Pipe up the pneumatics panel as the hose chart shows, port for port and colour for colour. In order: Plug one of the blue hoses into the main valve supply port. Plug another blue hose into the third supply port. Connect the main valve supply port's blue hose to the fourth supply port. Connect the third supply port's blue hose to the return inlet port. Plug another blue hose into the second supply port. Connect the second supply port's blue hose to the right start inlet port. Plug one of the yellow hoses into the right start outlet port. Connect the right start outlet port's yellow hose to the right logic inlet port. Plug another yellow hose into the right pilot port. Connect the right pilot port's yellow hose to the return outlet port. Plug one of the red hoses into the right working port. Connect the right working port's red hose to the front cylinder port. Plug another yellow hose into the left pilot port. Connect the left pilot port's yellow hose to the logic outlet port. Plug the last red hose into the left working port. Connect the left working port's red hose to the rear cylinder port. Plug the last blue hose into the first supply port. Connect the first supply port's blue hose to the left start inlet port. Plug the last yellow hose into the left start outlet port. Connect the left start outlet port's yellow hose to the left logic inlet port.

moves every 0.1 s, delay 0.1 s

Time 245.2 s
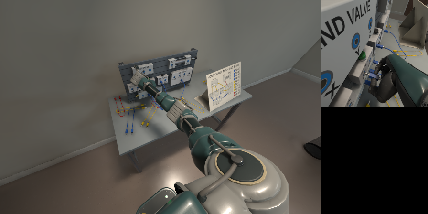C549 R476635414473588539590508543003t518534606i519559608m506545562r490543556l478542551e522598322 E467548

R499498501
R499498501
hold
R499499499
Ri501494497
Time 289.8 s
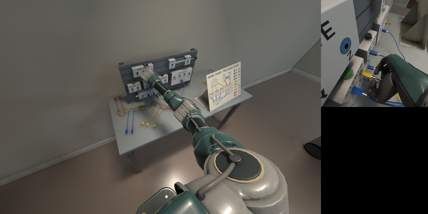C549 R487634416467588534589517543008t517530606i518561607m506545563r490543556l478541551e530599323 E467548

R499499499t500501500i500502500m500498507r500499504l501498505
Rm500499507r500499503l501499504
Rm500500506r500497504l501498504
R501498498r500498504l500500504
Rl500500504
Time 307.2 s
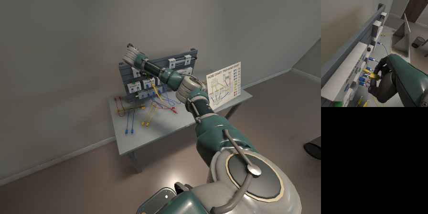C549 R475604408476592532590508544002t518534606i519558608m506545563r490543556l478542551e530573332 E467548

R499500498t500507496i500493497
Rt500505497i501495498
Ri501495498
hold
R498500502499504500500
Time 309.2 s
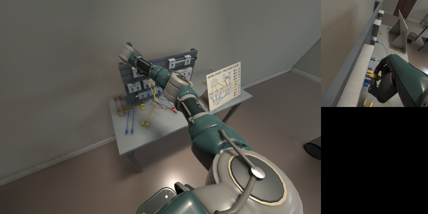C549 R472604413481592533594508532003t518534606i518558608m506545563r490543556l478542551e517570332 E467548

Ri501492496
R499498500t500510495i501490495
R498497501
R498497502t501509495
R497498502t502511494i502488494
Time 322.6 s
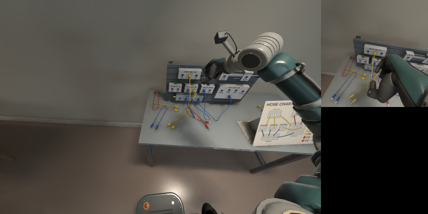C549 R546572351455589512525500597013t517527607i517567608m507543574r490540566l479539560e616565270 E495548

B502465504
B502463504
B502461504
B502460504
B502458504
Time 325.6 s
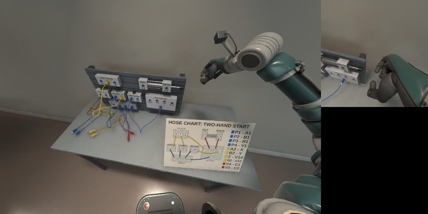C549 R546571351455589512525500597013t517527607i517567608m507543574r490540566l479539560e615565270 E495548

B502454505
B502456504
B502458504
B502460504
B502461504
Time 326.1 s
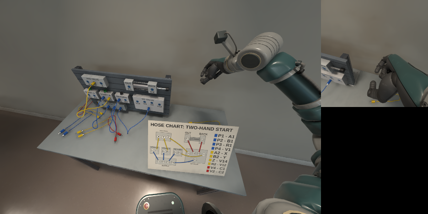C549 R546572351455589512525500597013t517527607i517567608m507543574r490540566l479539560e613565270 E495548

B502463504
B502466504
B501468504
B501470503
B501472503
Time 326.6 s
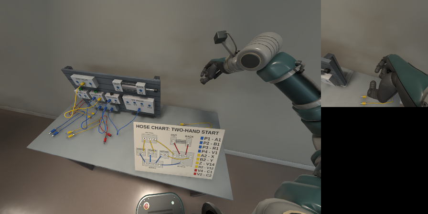C549 R546572351455589512525500597013t517527607i517567608m507543574r490540566l479539560e615565270 E495548

B501475502
B501478502
B501480502
B501482502
B501485502
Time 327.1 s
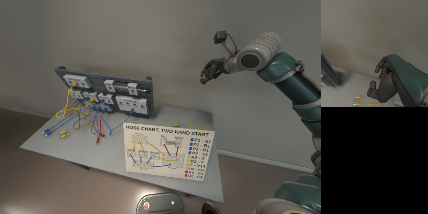C549 R546572351455589512525500597013t517527607i517567608m507543574r490540566l479539560e615565270 E495548

B501488501
B500491501
B500493501
hold
hold
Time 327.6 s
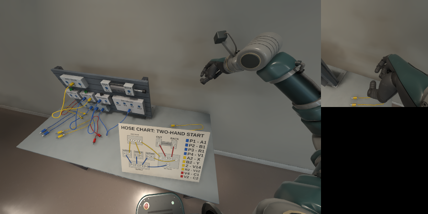C549 R545571351455589512525500597013t517527607i517567608m507543574r490540566l479539560e615565270 E495548

hold
hold
hold
hold
R497505499500495500500t500499500i500501500
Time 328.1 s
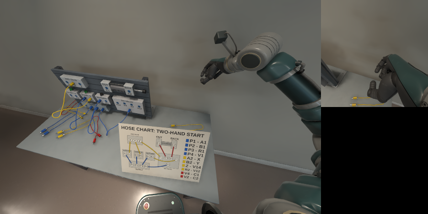C549 R546572351455589512525500597013t517527607i517567608m507543574r490540566l479539560e616565270 E495548

R495513500500490499500
R493529501500490499500
R491543502500492500500
R490554502500493500500
R490558503500493499500
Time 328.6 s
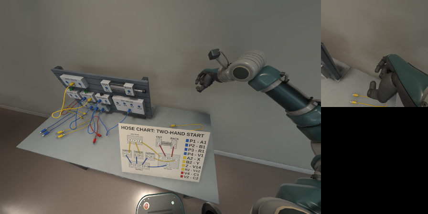C549 R542589352455589504510501600014t517527607i517568608m507543574r490540566l479539560e616570267 E495548

R490560503501493499500
R489560502501493500500
R489560502500493500500
R490559503500493499500e493519503
R489560503500493499500e492519504
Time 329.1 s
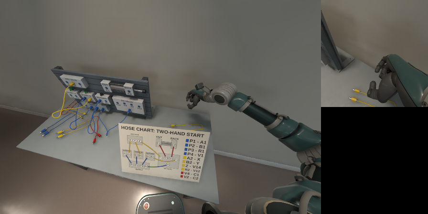C549 R537621354456590498496501600014t517527607i517568608m507543574r490540566l479539560e614580267 E495548

R490559502501493500500
R490558502501493500500
R491556502500494499500
R491550501500494499500
R492544501501494500500
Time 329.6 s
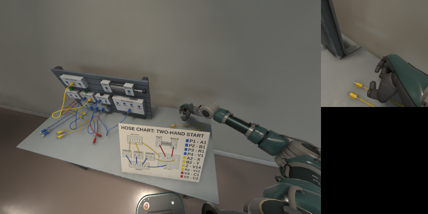C549 R533651355457590492483501599014t517527607i517568608m507543574r490540566l479539560e607592270 E495548

R495536501501494500500
R497528500501495499500
R498516500501497499500
R499505499
R499499499500500500500
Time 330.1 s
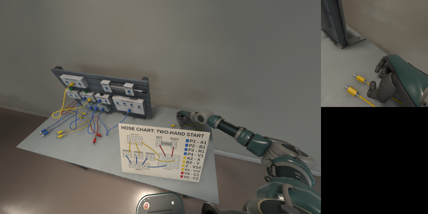C549 R531664355458590489476500597014t517527607i517568608m507543574r490540566l479539560e603597272 E495548

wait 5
R499499500
hold
hold
hold
R490506496
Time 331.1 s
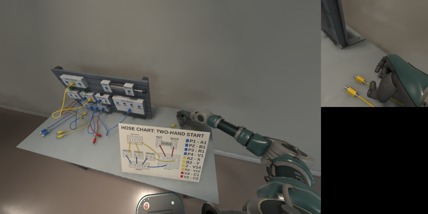C549 R531664356458590489476500597014t517527607i517568608m507543574r490540566l479539560e603597272 E495548

R480512494
R476515493e489511505
R479514494500499500500
R487514496
R494512499
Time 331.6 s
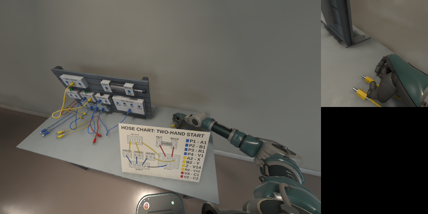C549 R522670353458590489475500597014t517527607i517568608m507543574r490540566l479539560e598602274 E495548

R498508504
R497504507
R497505508
R497506507
R498506502
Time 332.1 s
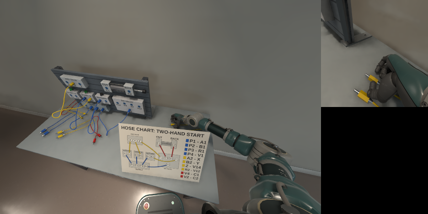C549 R521674357458590488474501597014t517526607i517568608m507543574r490540566l479539560e594604276 E495548

R500505497
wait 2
Rt500498501
hold
Rt500501501i500498501
Rt500504501i500496501
hold
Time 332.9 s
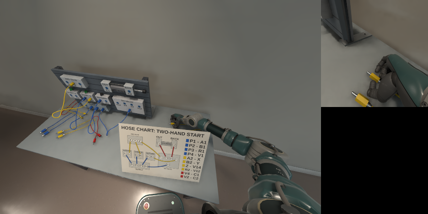C549 R521675357458590489475500597012t518528606i517567608m507543574r490540566l479539560e594604276 E495548

Ri501495500
Ri500495500
Rt499497500i500495500
Ri500495500
Rt499501499i500498499m500500499
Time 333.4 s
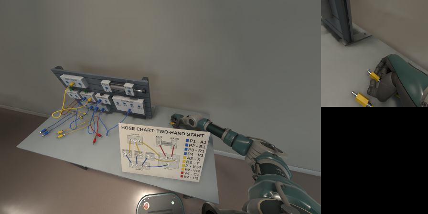C549 R521675357458590489475500597007t518530606i518561608m507543574r490540566l479539560e594604276 E495548

Rt500507498i501496498m500500497r500500498l500500498
Rt500511496i501493496r500500497
Rt500510496m500500497l501500497
Rt501511496i502491496m500500497r500500497
Rm500500497r500500497l501501497
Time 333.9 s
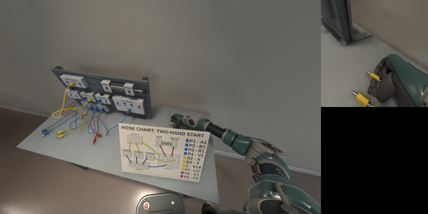C549 R521676357458590489475500597003t518533605i519558606m507544571r490540563l479539557e594604276 E495548

Rm500500497r500500497
Ri501491496m500500497r500500497l500500498
R499500499m500500497r500500497l500500498
R499491499
R500479500m500500497r500501498l500501498
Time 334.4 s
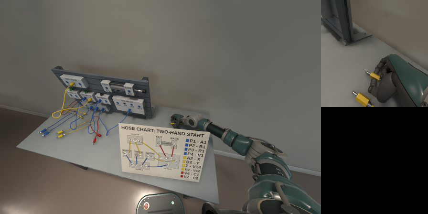C549 R521675357458590489475500597002t518534605i518558607m507544566r490540559l479540554e595604276 E495548

R500465501t501507497i502492497
R499456501t501504498i501495498m500501498r499501498
R499448502t500503499i500496499r499501499l500501499
R499442502t501504498i500495498m500501499e513476505
R497439501499501500500t501506497i501494497r500502499l500501499
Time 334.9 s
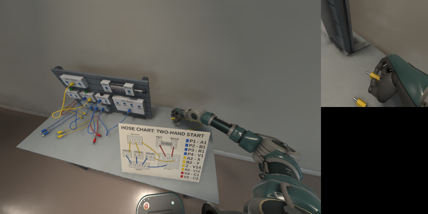C549 R522654358458590489475500597003t518533606i518559608m507545563r490541557l478541552e601595277 E495548

R495439499499502501500t501507496i501493496
R492440497499504502500t501508496i502492496
R490440495500505503500t501509495i502491495
R488441494500506503500
R487441494499506503500t502511495i502490495
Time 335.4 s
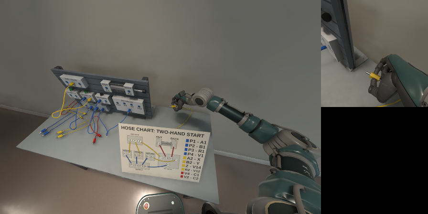C549 R519626358455589491481500598003t518534606i519558607m507545563r490543556l478542551e604587279 E495548

R486441493499507503500i501490495e499483511
R485442493499507504500e497482513
R484443493500509504500
R481444493500512503500
R478445493500515503500
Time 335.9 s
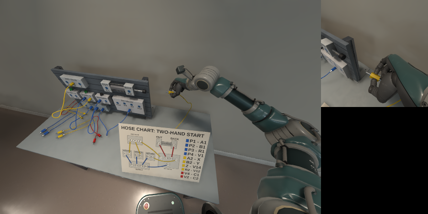C549 R512595355449586497495500600002t518534606i518558607m507545563r490543556l478542551e602579285 E495548

R475446493500518503500
R473449493500519503500
R473452494501519503500
R476457495501518503500
R479463495501516502500e469474523
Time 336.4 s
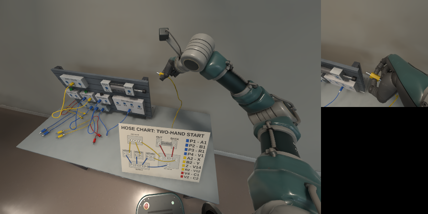C549 R498565353445582517530500595002t518534606i518558607m507545563r490543556l478542551e584567303 E495548

R482469495501513501500
R486474495501510501500t502509496i501492497
R491485497500506501500t502506497i501495498
Rt502505498i501496499
hold
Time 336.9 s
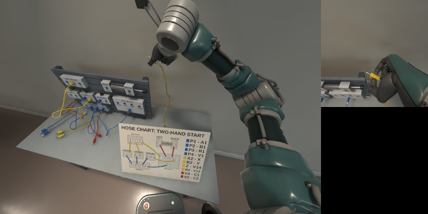C549 R492552352447580528547500588003t518534606i518558608m507545563r490543556l478542551e575558309 E495548

hold
R499499498
hold
hold
B499505499
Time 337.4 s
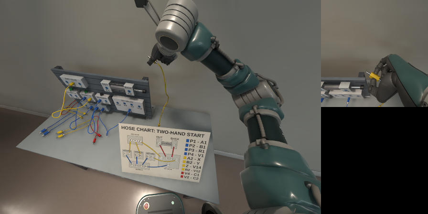C549 R492552352447580528547500588003t519534606i519558608m507545563r490543556l478542551e574558309 E495548

B497512498
B495521496
B493528495
B491536493
B490542491
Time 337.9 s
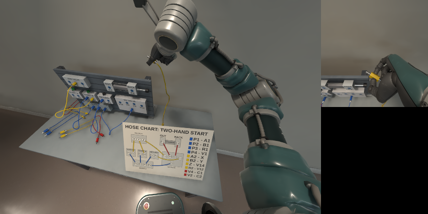C549 R491552351447580528547500588003t519534606i519558608m507545563r490543556l478542551e571558308 E495548

B488548490
B487553489
B486559489
B485563488
B484566487
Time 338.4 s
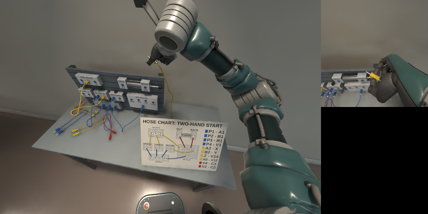C549 R491552351447580528547500588003t519534606i519558608m507545563r490543556l478542551e570558308 E495548

B484568486
B484570486
B483571486
B483572486
B483571486
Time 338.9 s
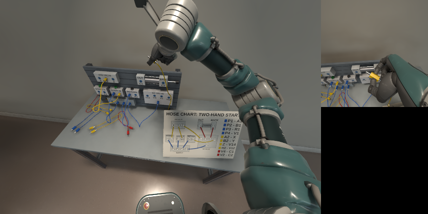C549 R492552352447580528547500588003t519534606i519558608m507545563r490543556l478542551e571558308 E495548

B484569486
B484566487
B485562487
B486558488
B487554489
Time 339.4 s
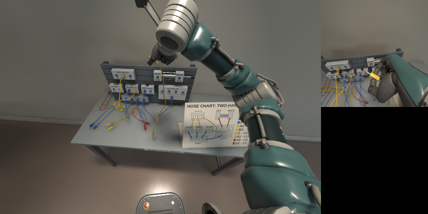C549 R492552352447580528547500588003t519534606i519558608m507545563r490543556l478542551e573559308 E495548

B488548491
B490542492
B492535493
B493528494
B495520496
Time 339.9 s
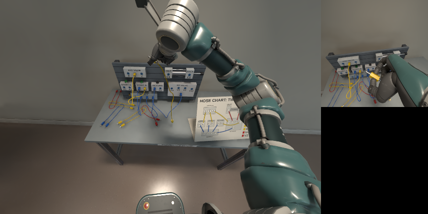C549 R492552352447580528547500588003t519534606i519558608m507545563r490543556l478542551e575559310 E495548

B497513497
hold
hold
hold
hold
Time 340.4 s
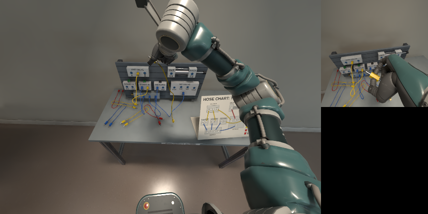C549 R492552352447580528547500588003t519534606i519558608m507545563r490543556l478542551e575559309 E495548

R497499498t501504498i500494497
hold
hold
hold
hold
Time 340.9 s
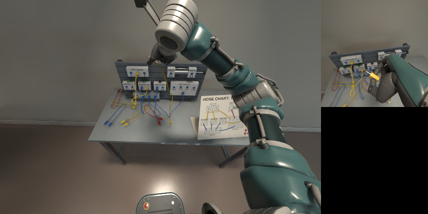C549 R492552352447580528547500588003t519533606i518558608m507545563r490543556l478542551e574558309 E495548

hold
hold
hold
hold
hold
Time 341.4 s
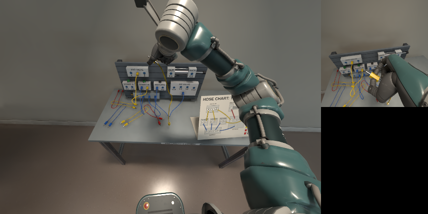C549 R492552352447580528547500588003t519533606i518558608m507545563r490543556l478542551e574558309 E495548

hold
hold
hold
hold
hold
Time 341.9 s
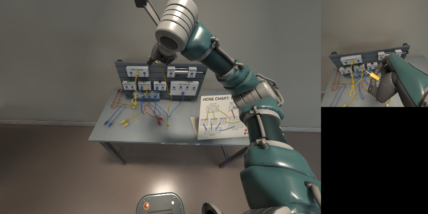C549 R492552352447580528547500588003t519533606i518558608m507545563r490543556l478542551e574558309 E495548

hold
hold
hold
hold
hold
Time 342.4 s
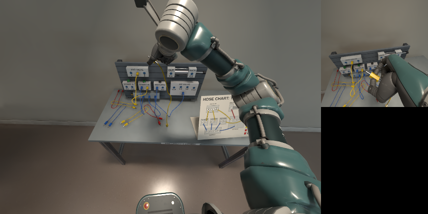C549 R492552352447580528547500588003t519533606i518558608m507545563r490543556l478542551e574558309 E495548

hold
hold
hold
hold
hold
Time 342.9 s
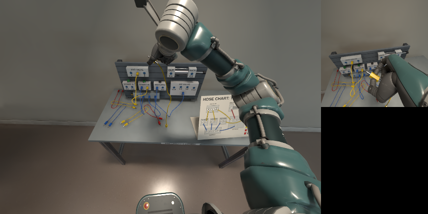C549 R492552352447580528547500588003t519533606i518558608m507545563r490543556l478542551e574558309 E495548

hold
hold
hold
hold
hold
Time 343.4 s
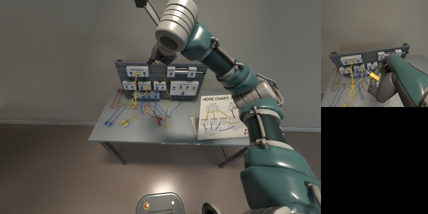C549 R492552352447580528547500588003t519533606i518558608m507545563r490543556l478542551e574558309 E495548

hold
hold
hold
hold
hold
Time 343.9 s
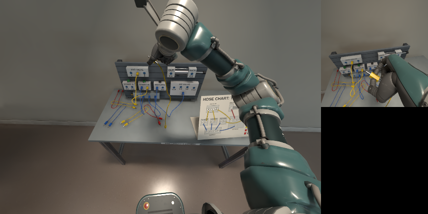C549 R492552352447580528547500588003t519533606i518558608m507545563r490543556l478542551e574558309 E495548

hold
R498501498
R496510496
R494520495500501500500
R495532493500503500500
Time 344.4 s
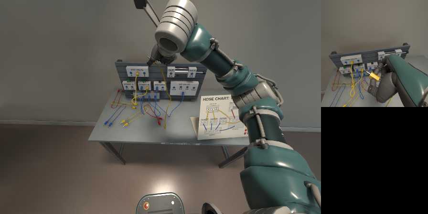C549 R491555351447580528547500588003t519533606i518558608m507545563r490543556l478542551e574561309 E495548

R500540493500505499500
R517543494499508498500
R534540496499511498500e529519482
R546536497499513498500e536515477
R550533499498514497500e533512476
